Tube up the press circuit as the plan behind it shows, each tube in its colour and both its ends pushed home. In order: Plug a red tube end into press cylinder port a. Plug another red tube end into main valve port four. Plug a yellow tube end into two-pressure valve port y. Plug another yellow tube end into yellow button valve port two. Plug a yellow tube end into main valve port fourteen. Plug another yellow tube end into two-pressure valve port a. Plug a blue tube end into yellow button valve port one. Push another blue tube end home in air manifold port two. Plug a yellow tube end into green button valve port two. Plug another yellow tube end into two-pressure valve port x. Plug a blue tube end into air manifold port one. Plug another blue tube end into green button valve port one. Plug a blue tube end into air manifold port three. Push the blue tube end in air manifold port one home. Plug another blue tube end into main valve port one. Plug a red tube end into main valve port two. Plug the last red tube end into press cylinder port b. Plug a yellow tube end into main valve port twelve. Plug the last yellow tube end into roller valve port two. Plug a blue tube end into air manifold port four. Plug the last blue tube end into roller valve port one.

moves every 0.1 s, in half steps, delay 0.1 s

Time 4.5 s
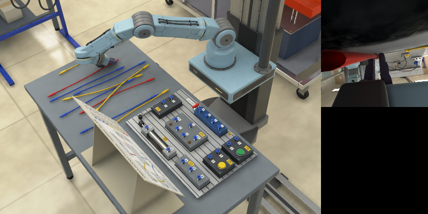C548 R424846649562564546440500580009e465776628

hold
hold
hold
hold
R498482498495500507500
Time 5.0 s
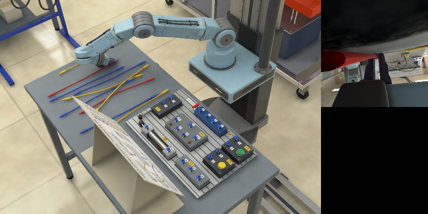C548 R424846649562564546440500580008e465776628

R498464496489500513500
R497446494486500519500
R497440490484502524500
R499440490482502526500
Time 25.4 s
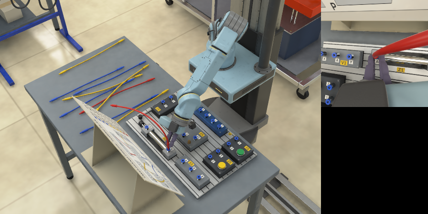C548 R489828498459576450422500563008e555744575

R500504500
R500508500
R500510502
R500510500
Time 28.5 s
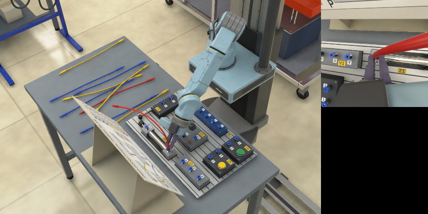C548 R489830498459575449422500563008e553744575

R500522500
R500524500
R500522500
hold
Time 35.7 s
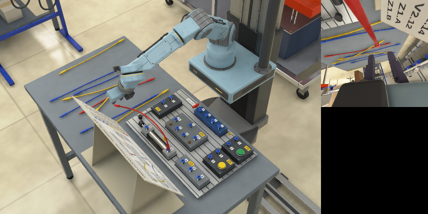C548 R439809546462590521426485434028e523745582

R498508500500498500500
R496516498
R494526499500498498500
R492532497498496498500
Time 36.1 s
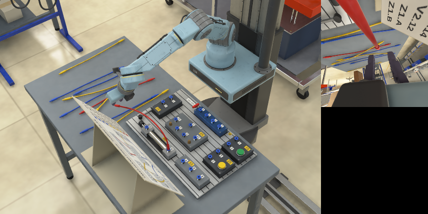C548 R439811546462590520427485433028e523745582

R492528499
R494516499
R498506498
hold
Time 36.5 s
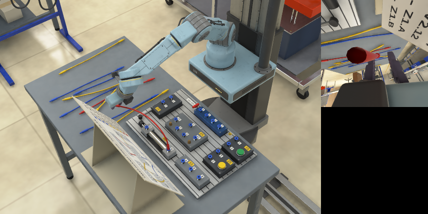C548 R437816546463591519428485432028e521748581

R500500500500498500472
hold
R500500500500500500500
hold
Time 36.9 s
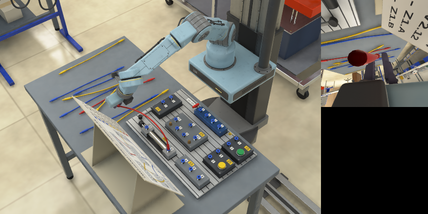C548 R437816546463591519429485432010e521747581

hold
hold
hold
hold
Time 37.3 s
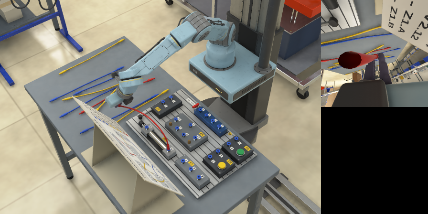C548 R437816546463591519428485432008e521747581

R511500505498506496500
R523498508493512493500
R535496513491518489500
R541498514489522485500
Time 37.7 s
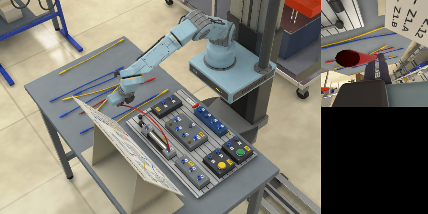C548 R442816547469593518422486439008e522745583

R544498516489524485500
R544496516489524485500
R545496512489524485500e515480515
R543498510486524483500
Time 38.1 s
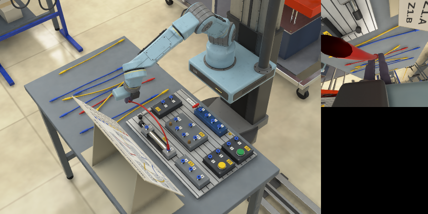C548 R452815551482598513411490455008e525739587

R539498506487524485500
R535500507489524487500
R539498504487526487500
R538496502485526489500
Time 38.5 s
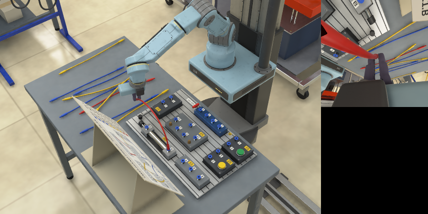C548 R459815552493600507404495471008e526736590

R538496500485526493500
R538500498486526497500
R538500496484526499500
R538498494484526501500
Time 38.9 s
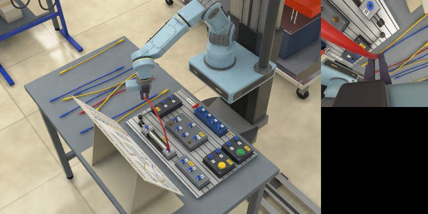C548 R467815552498600496400497492008e531731594

R539500492486526503500
R541500492486526503500
R541500492484526503500e541482514
R539502488484526503500
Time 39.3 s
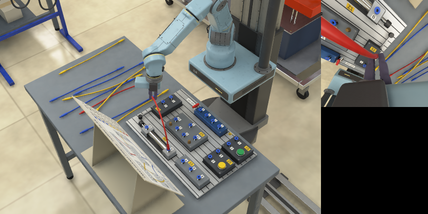C548 R476814550493599485401495512008e538726599

R541502486484526503500
R539502486486526503500
R537502485486528503500
R535502483484526503500
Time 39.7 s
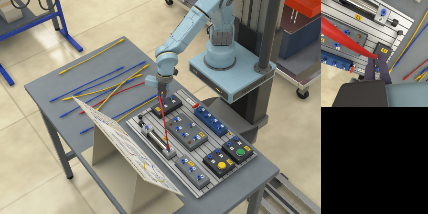C548 R485815547487596476406495533008e547723601

R532502481484526503500
R530502479486526503500
R530502477486526505500
R526502475486528505500
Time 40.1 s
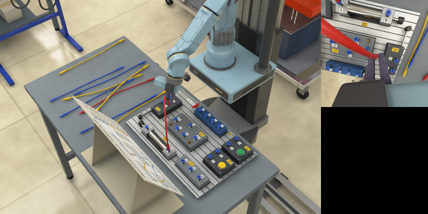C548 R493815542477592468416498554008e556722603

R524504474488528505500
R521506472491528507500
R521504470493528509500
R521504468493530509500
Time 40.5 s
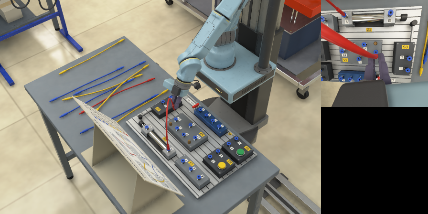C548 R497816537467588467428499569008e563724599

R517504470493530509500
R516504472495528509500
R513506471497528506500e574560451
R513510471495528507500
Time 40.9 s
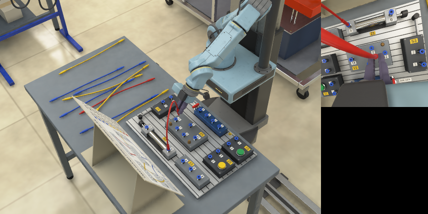C548 R501817531455585472445498584008e579733590

R513510469495530509500
R511510469497530508500
R511514467497528508500
R509516467495528509500
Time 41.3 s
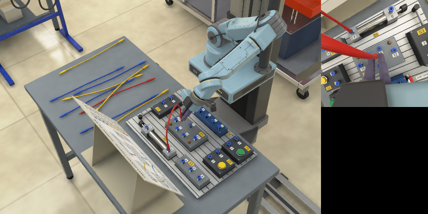C548 R504819524444581481466499594008e594749580

R507522469497528506500
R503528472498524504500
R496532478498518502500
R495532484498512502500
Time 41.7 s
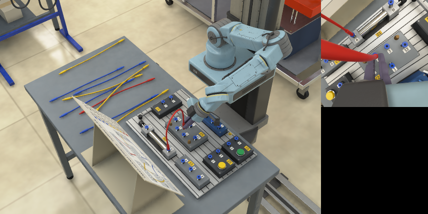C548 R505824517438578491485500599008e601767571

R495518492
hold
R500500500
hold
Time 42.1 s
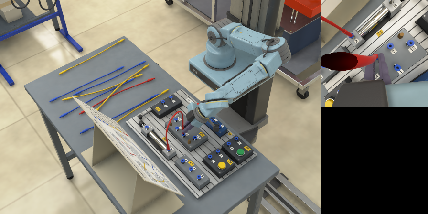C548 R504828516437577493489501599008e601773568

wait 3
R502502502
hold
R504502500
hold
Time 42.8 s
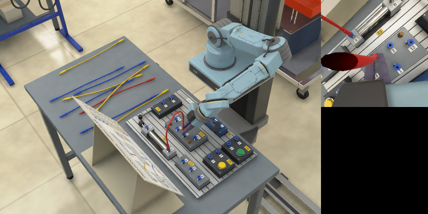C548 R505828516437577492489501599008e601773568

R500500500
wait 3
R498502498
hold
hold
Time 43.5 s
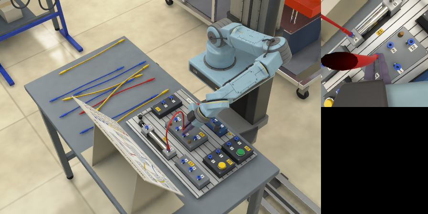C548 R505828516437577493489501599008e601773568

hold
hold
R502500500
hold
hold
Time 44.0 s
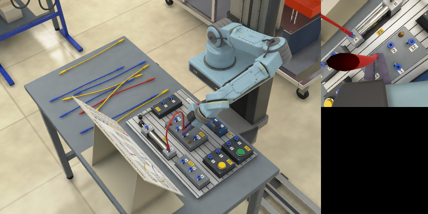C548 R505828516437577492489501599008e601773568

hold
R500504500
R500508500
R500512500
R500516500
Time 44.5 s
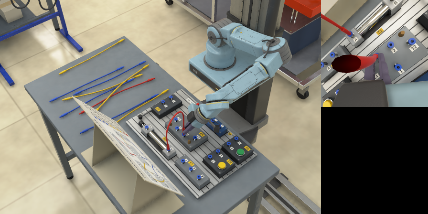C548 R505829516437577493489501599008e601773568

R500520500
R500522498
R500524498
R500526500
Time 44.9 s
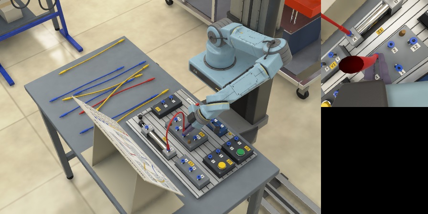C548 R505831516436577492489501599008e601775567

hold
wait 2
R500512498
R500506498
R500500500
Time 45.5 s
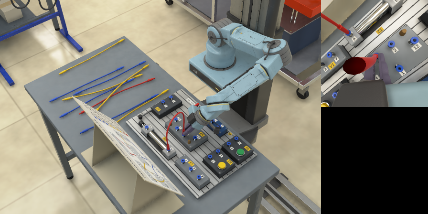C548 R505831516436576492489501599008e602775567

R500494500
hold
hold
R502494500500500502519
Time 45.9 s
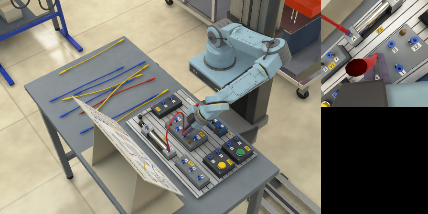C548 R505831516437578493489501599008e601774567

hold
R502498500500500500500
R500502500
hold
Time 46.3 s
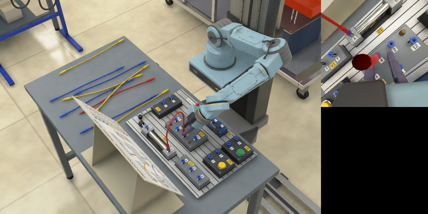C548 R505831515437577493489501599027e601774567

hold
R508490499
R524472496502498498500e513490511
R536452503501492494500
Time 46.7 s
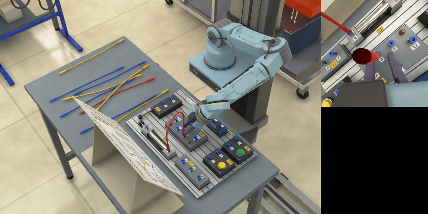C548 R506829515437578493489501599027e602774568

R544432516501488492500
R540424538503484488500
R529430558505482486500
R514442569506480481500
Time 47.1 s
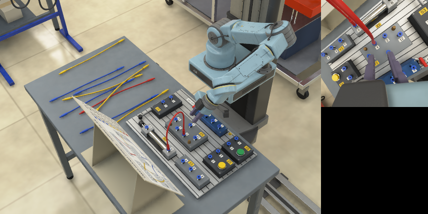C548 R515813523446583487477500597027e605754581

R505458576506478479500e466402571
R491478579508480479500
R480492584510484477500
R466498592512488477500
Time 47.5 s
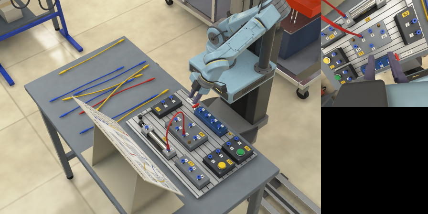C548 R514807541462591485462499593027e594734596

R460500592512490479500
R460500590510490481500
R456498590510492481500
R452498593510494481500e435468534
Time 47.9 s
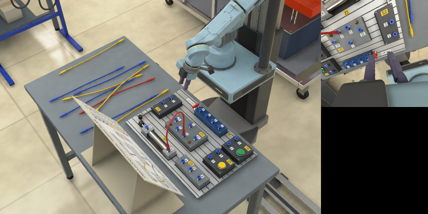C548 R505807561478597491455498589027e578722607

R450500591510494483500
R448502589511494485500
R444502590510494483500
R446500585508494483500
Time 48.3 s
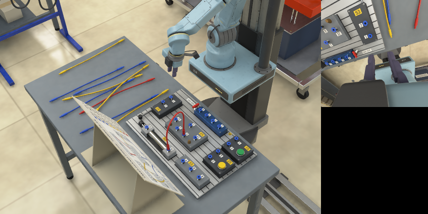C548 R495807579489599496451498587027e567718612

R448498587509494485500e443494511
R450496587509494485500
R448496585511494485500
R444498588511494485500
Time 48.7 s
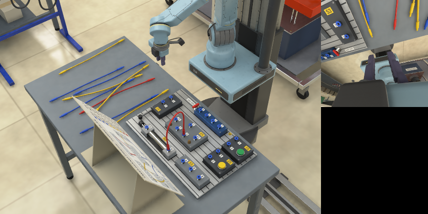C548 R482806601503600504446499584027e551716615

R444500586510494483500e436516480
R444500588510494483500
R450502585510494483500
R452504589510496483500e424526481
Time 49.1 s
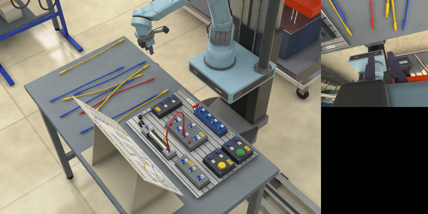C548 R471806617514598511443499582027e540719612

R448504589512496483500
R446504589512498483500
R446506593513498485500
R446510593513498485500e414542504
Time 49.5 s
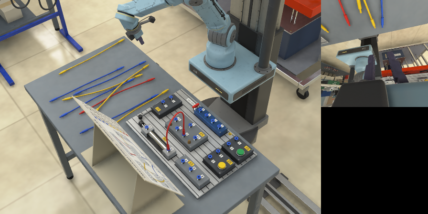C548 R460807637527594519441500581027e522725610

R450510591513498485500
R452514589513500485500
R452518587511500485500
R450522585513498485500e416558522
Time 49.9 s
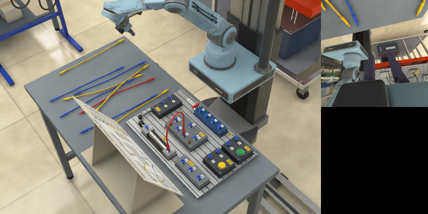C548 R449810658538588528440500580027e503735613

R450524585513498485500
R449528583515498485500
R452532587514498483500
R455544579516498480500e423586535
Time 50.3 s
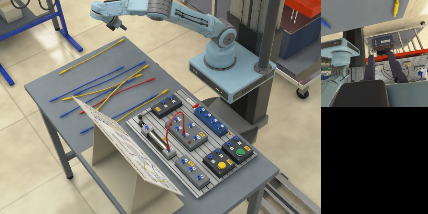C548 R438816676548579537439500579027e484748620

R458558570518498478500
R470572547514498481500
R486584523511498487500
R498576504
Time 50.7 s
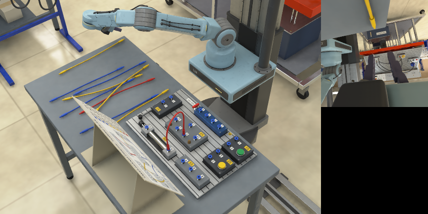C548 R430832690560565546438501579027e467771628

R502560498504500498500
R502536500
hold
hold
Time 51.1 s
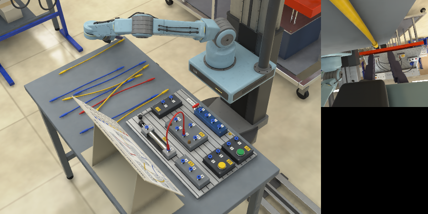C548 R430841690561564547438500579027e465777627

hold
hold
R500506500e497510494
R498514500
R498522500
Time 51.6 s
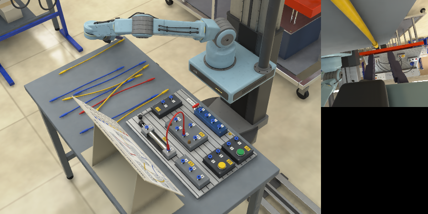C548 R431841690560564547438500579027e465777627

R500524502
R500520500
R498514500
R498508500
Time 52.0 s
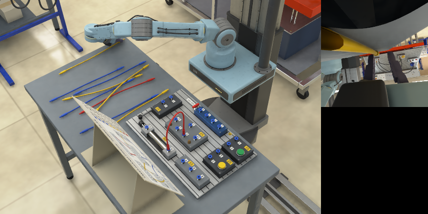C548 R430845690560564547438500579027e464780627

hold
hold
R500500500500500500472
hold
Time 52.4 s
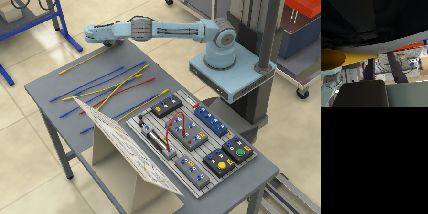C548 R430846690560564548438500579027e463781627

hold
hold
hold
hold
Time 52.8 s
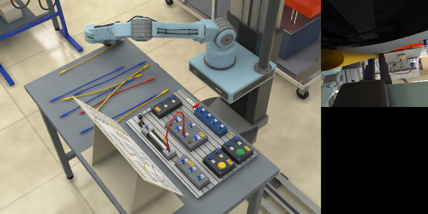C548 R430846690560564548438500579009e463781627

hold
hold
R498480498496500504500
R496456496491500511500
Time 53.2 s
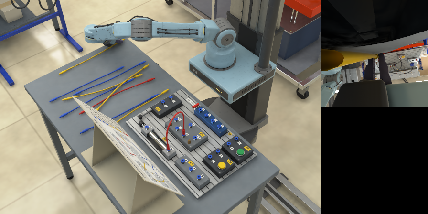C548 R430845690560565547438500579008e464779627

R491434495488498517500
R487418491486498521500
R491410487486498521500
R493412485486498519500e538430502
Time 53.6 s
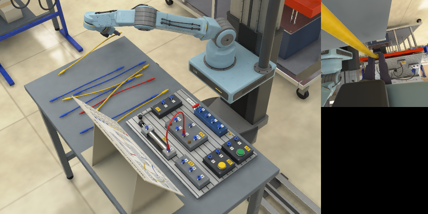C548 R428828688548578540437499578008e471763629

R492416481488496517500
R492412477490496517500
R496412476490494519500
R498418474490492521500
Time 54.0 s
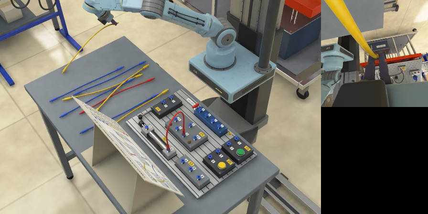C548 R426811684537586535435497576008e477752629

R503426470492490523500
R505434465492488525500
R505448467494486525500e563448484
R506460473498484524500
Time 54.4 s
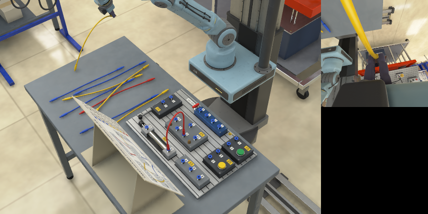C548 R427794676516593532429488570008e493736627

R506466473500484526500
R508468473501482528500
R508470473500482526500
R508472473502482526500
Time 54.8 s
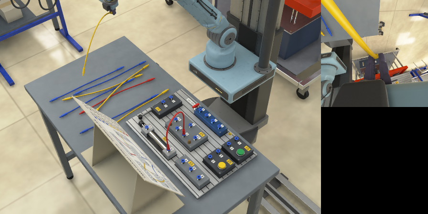C548 R428788671495594533425475561008e504728626

R508476477502482526500
R508480477502482526500
R508482477500482526500
R510482477502482524500
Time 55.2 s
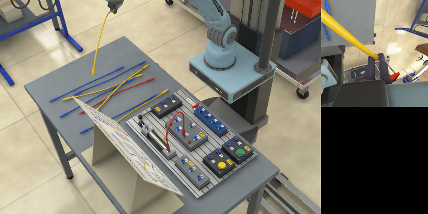C548 R430783666472590532424459550008e519720627

R512482479502482526500
R512486477502482526500
R512488477500482524500
R510488475498482524500
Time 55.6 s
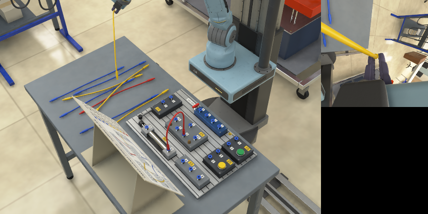C548 R432779661451582529427443539008e533714632

R510490475496484524500
R510492473494482525500
R512492473488482523500
R514494475482484520500
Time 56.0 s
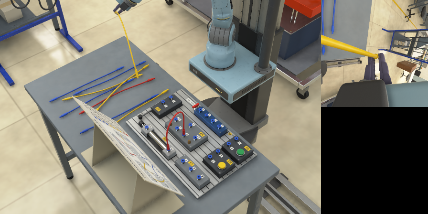C548 R435777654431571515436430532008e546710645

R514496473479486516500
R513496471477484514500
R513494471475484512500
R513494471473486513500
